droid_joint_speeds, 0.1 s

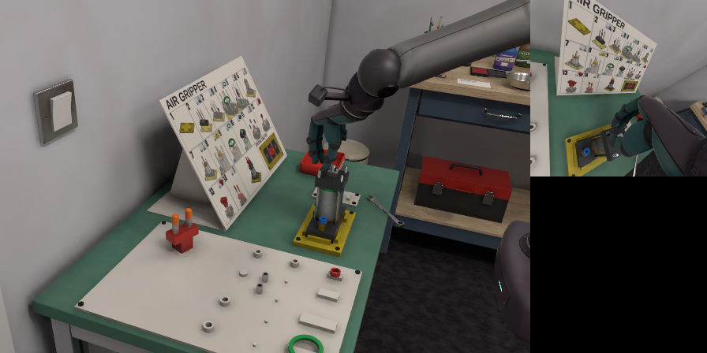R joints 3 9 12 109 -44 47 80, 512 -18 168, 0 0 -100, 71 -71 0, 14, tips 15 32 124, 24 61 125, 6 61 126, -10 40 66, -21 39 60. Torso joints 634. Base. Camera 344 881 588, 27 -85 -46, -94 -33 6

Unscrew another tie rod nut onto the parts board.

[-0.05, 0.09, -0.02, 0.05, -0.12, -0.08, 0.17, 0.85, 0.000, 0.000, 0.000, 0.000, 0.000, 0.000, 0.000, 0.000, 0.000, 0.000, 0.000, 0.000, 0.000, 0.000, 0.000, 0.000, 0.000, 0.000, 0.00]
